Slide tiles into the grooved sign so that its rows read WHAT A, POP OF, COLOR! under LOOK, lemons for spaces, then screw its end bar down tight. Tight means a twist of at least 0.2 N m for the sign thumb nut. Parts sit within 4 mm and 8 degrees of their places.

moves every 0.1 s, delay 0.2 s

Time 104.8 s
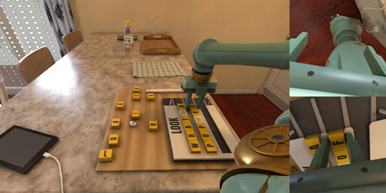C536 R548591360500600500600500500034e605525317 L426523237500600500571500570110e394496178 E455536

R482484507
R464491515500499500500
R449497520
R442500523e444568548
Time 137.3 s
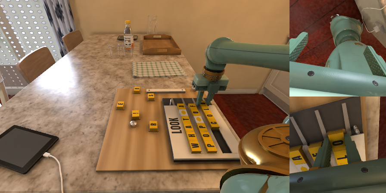C536 R560591363500600500600500501026e610528310 L426523237500600500571500570110e394496178 E455536

hold
hold
R500500500500500500500
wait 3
R500500500500500500514
R500500500500500500508
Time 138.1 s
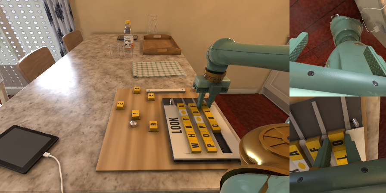C536 R560591361500600500600500501026e610527310 L426523237500600500571500570110e394496178 E455536

hold
hold
R500497499
R501492499
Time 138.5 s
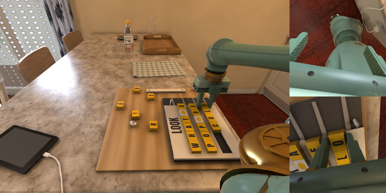C536 R560591361500600500600500501034e610527310 L426523237500600500571500570110e394496178 E455536

R499487498
R494483496
R484483492
R467491485
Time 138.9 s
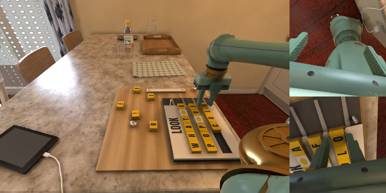C536 R558586360500600500600500501034e610526310 L426523237500600500571500570110e394496178 E455536

R454498480499501500500
R447500477
R445500476500501500500
R445500475
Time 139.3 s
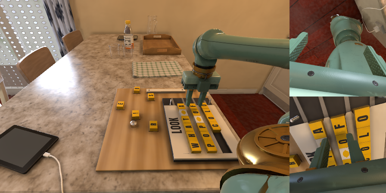C536 R543583354500600500600500500034e606527315 L426523237500600500571500570110e394496178 E455536

R446502476
R448507477500501501500e451542536
R456510481e457530526
R471508487500501500500
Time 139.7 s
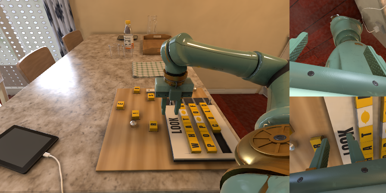C536 R519584343500600500600500499034e592542332 L426523237500600500571500570110e394496178 E455536

R486505492
R495502496
hold
R500500500
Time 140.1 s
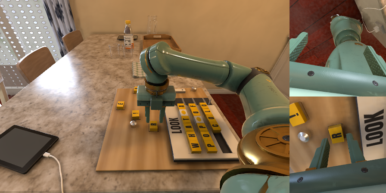C536 R508588338500600500600500498034e578551340 L426523237500600500571500570110e394496178 E455536

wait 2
R500502501
R500507502
R499512502500501500500
R500513501
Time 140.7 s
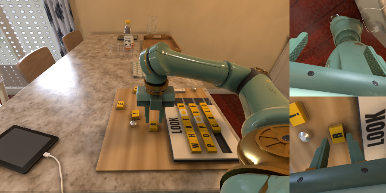C536 R507589339500600500600500498034e577552340 L426523237500600500571500570110e394496178 E455536

R500510500
R500506499
hold
R500500500500500501466
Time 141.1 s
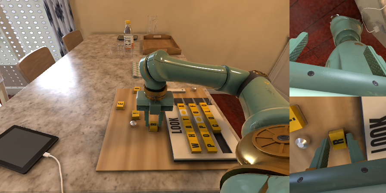C536 R507594339500600500600500497034e578554340 L426523237500600500571500570110e394496178 E455536

hold
hold
hold
R503497501
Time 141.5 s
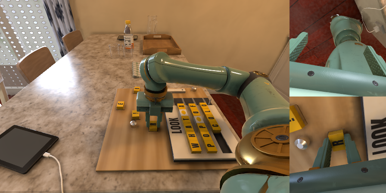C536 R507594339499600500600501497026e578554340 L426523237500600500571500570110e394496178 E455536

R507493504
R517485511
R533474522500499499500
R547470531
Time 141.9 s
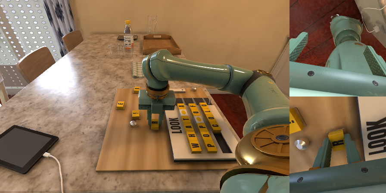C536 R511591342499600500600501497026e582550338 L426523237500600500571500570110e394496178 E455536

R554477535499499500500
R556487538
R556495539501499500500e526470471
R555504538501498500500e519484477
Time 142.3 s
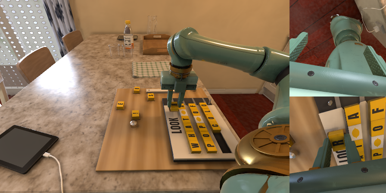C536 R533581357500600499600500498026e598534326 L426523237500600500571500570110e394496178 E455536

R553511537
R545514531
R530512520
R514507510501499499500
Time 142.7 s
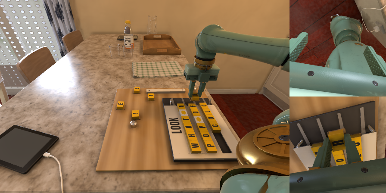C536 R556585372499600499600501500026e604529319 L426523237500600500571500570110e394496178 E455536

R504503503
R501501500
hold
hold
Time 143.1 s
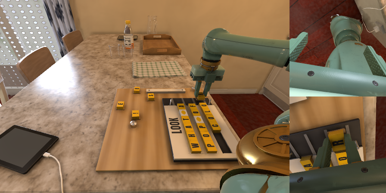C536 R560587375500600500600500501026e605529318 L426523237500600500571500570110e394496178 E455536

R499501501499500500500
R499503502497500500500
R500507503495500500500
R500510503495500500500
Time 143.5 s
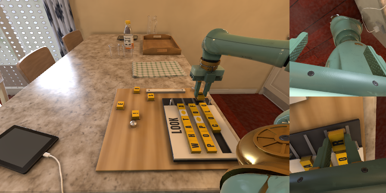C536 R560588376500600498600500501026e604530319 L426523237500600500571500570110e394496178 E455536

R500508502
R500504500
R500502497502500500500
R500503494503500500500
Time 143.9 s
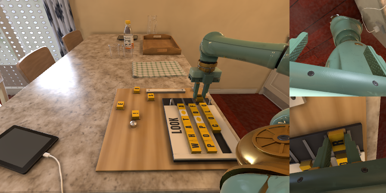C536 R560591376500600493600500501026e602532322 L426523237500600500571500570110e394496178 E455536

R500503489503500501500
R500503484503500501500
R501503479502500500500
R501503477
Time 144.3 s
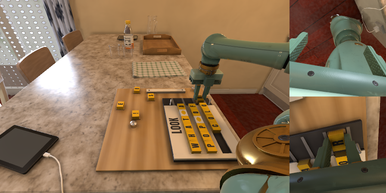C536 R560591373500600500600500501026e605529317 L426523237500600500571500570110e394496178 E455536

R500502477
R500501480
R501501485
R500500491
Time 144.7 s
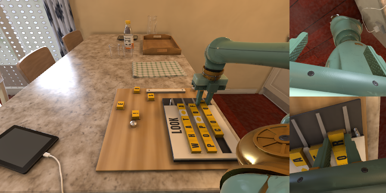C536 R560591365500600501600500501026e608525312 L426523237500600500571500570110e394496178 E455536

R500500495
hold
hold
hold
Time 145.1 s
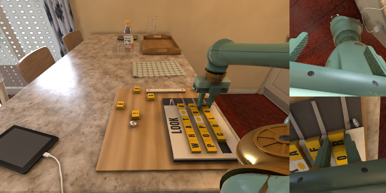C536 R560591361500600500600500501026e609524310 L426523237500600500571500570110e394496178 E455536

R500500500500500500514
R500500500500500500508
hold
hold
hold
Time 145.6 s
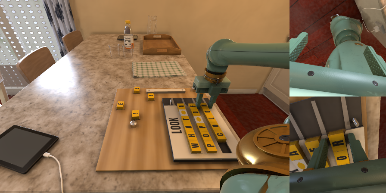C536 R560591361500600500600500501034e609524310 L426523237500600500571500570110e394496178 E455536

hold
R501497500
R501491500
R498485499
R493481499
R482484498
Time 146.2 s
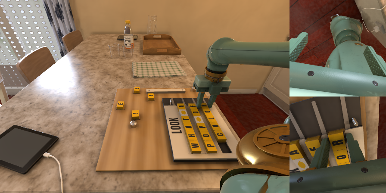C536 R560590361500600500600500501034e609523309 L426523237500600500571500570110e394496178 E455536

R465493495499499500500
R450498493e481520533
R442500493500498500500e473532541
R438500493e464546545
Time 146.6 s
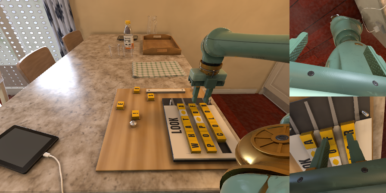C536 R551584360500600500600500501034e606524314 L426523237500600500571500570110e394496178 E455536

R437499492500498500500e454556545
R436500492e443552541
R436500493501499501500
R440503492501498501500
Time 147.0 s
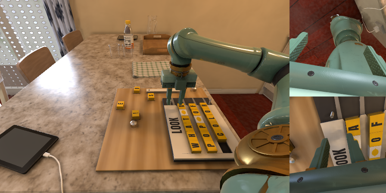C536 R521583356500600499600500504034e584548337 L426523237500600500571500570110e394496178 E455536

R445508492500498500500e448511518
R458510494e460506511
R476507497e477507504
R490505498
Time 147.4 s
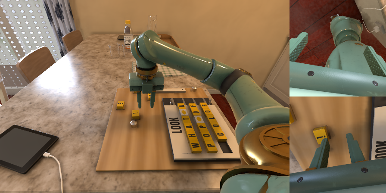C536 R495586353500600499600500507034e562554346 L426522237500600500571500570110e394496178 E455536

hold
hold
R500500500
hold
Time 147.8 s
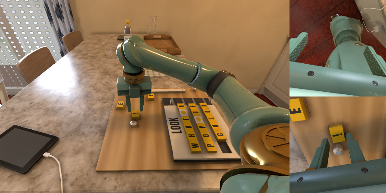C536 R491588353500600500600500507034e559556346 L426523237500600500571500570110e394496178 E455536

R500501500
R500503501
R500507502
R500513502
R499513501
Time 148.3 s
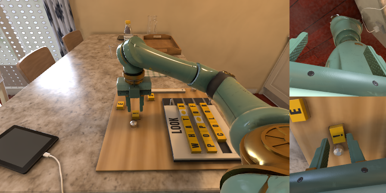C536 R491589353500600500600500507034e559557346 L426523237500600500571500570110e394496178 E455536

R500509500
R500505500
hold
R500499500500501500466
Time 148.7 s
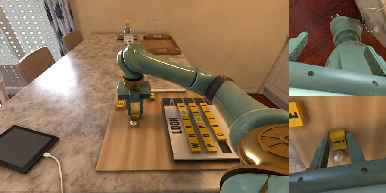C536 R490594354500600500600500507034e559560345 L426523237500600500571500570110e394496178 E455536

hold
hold
hold
R503497500
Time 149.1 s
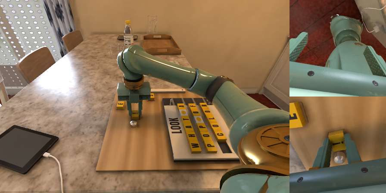C536 R490594354500600500600500506026e559560345 L426523237500600500571500570110e394496178 E455536

R508492501
R520483505
R536472511
R551470515500501500500
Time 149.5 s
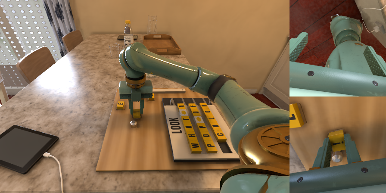C536 R493592355500600500600500506026e560559345 L426523237500600500571500570110e394496178 E455536

R560478518500502500500
R564489519
R565496519500501499500
R564500519500502499500
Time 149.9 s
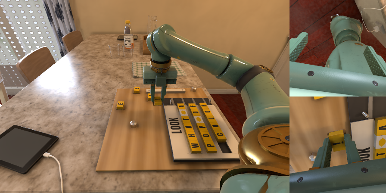C536 R519581363499600500600501504026e584546337 L426523237500600500571500570110e394496178 E455536

R563501519
R561505519500501500500
R556512517
R542513513501501500500
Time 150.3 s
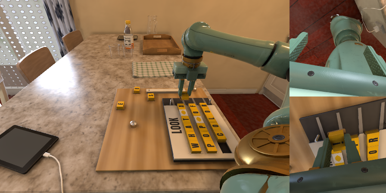C536 R544582370500600500600500502026e598534326 L426523237500600500571500570110e394496178 E455536

R525509508
R511505503
R503502501
hold
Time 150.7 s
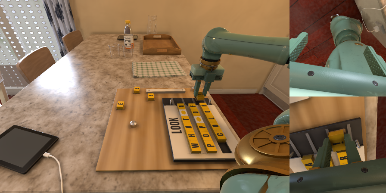C536 R560587375500600500600500501026e604527318 L426523237500600500571500570110e394496178 E455536

hold
R500500499
R500500500499500500500
R500501501498500500500
R500505503496500500500
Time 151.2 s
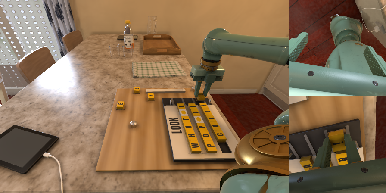C536 R560587375500600500600500501026e604527318 L426523237500600500571500570110e394496178 E455536

R500508504495500500500
R499508504496500500500
R499505502
R500503499501500500500
